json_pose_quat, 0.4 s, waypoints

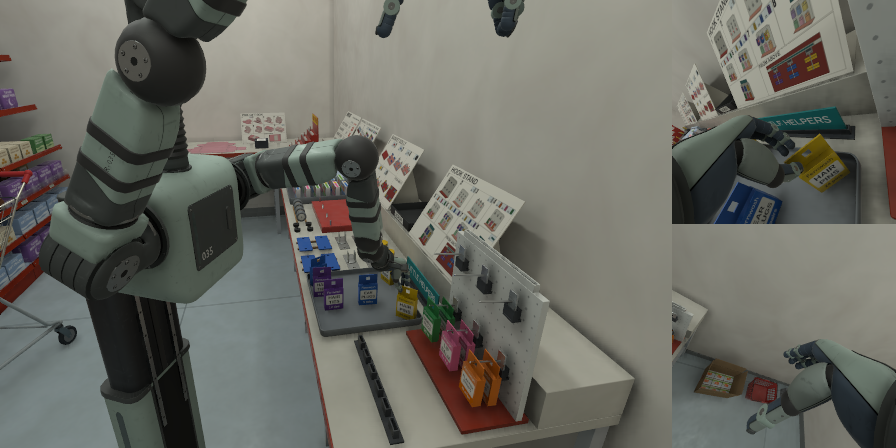R 527 -211 1554, 0 0 -100, 100 0 0, 81, tips 13 -10 103, 18 89 104, 3 89 105, -11 90 102. L 450 407 926, 24 7 -97, -24 -96 -13, 17, tips 12 -24 104, 20 -54 105, 5 -54 105, -8 -34 56. Base. Camera 545 -596 1523, -26 89 -38, 96 28 0
{"right": {"position": [0.527, -0.211, 1.554], "rotation": [0.001, -0.707, -0.707, 0.001], "gripper": 0.081, "thumb": [0.013, -0.010, 0.103], "index": [0.018, 0.089, 0.104], "middle": [0.003, 0.089, 0.105], "ring": [-0.011, 0.090, 0.102]}, "left": {"position": [0.450, 0.407, 0.926], "rotation": [0.051, -0.983, 0.129, -0.116], "gripper": 0.017, "thumb": [0.012, -0.024, 0.104], "index": [0.020, -0.054, 0.105], "middle": [0.005, -0.054, 0.105], "ring": [-0.008, -0.034, 0.056]}, "base": [0.000, 0.000, 0.000]}

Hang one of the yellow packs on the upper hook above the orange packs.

{"right": {"position": [0.526, -0.212, 1.554], "rotation": [0.001, -0.707, -0.707, 0.000]}, "left": {"position": [0.449, 0.407, 0.918], "rotation": [0.051, -0.983, 0.129, -0.117], "gripper": 0.018, "index": [0.020, -0.055, 0.105], "middle": [0.006, -0.054, 0.105], "ring": [-0.008, -0.033, 0.055]}}
